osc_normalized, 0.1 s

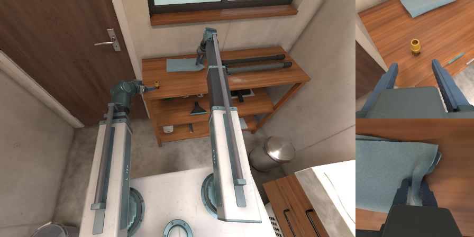R 901 -299 877, 20 10 -97, -6 -99 -12, 21. L 641 68 958, 67 -38 -64, -49 -87 0, 60. Camera 30 -10 1557, 53 -8 -85, -15 -99 0

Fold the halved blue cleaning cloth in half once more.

[0.002, 0.000, 0.003, 0.008, -0.002, 0.000, 0.73, -0.001, -0.008, 0.001, 0.000, 0.000, -0.001, -0.49]
